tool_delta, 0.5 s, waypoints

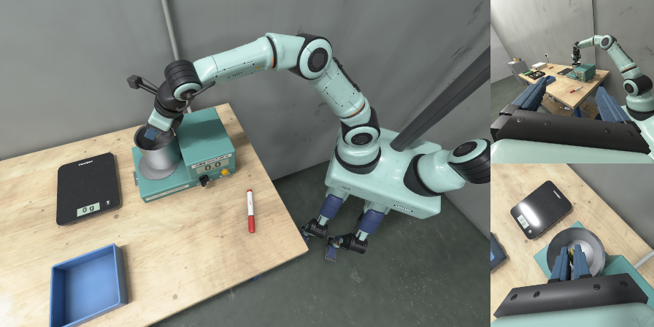R -245 496 432, -56 83 6, 11 0 99, 12. L 521 297 89, -92 7 39, 39 37 84, 94. Camera 663, 3 83 56, 100 -4 0

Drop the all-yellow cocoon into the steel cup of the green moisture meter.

R492504529499500501499 L500500500
